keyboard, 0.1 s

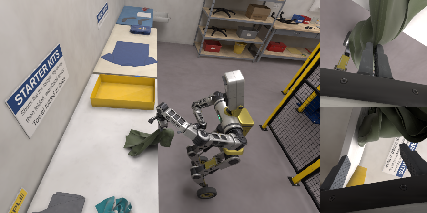R 289 1131 916, -94 11 -32, 8 -85 -53, 87. L 111 968 796, 8 100 3, -30 0 95, 5. Base. Camera 2010, 7 68 73, 99 -11 0

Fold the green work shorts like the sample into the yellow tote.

R> d2 r8 s3 i4 q1 j2 z4 L> x1
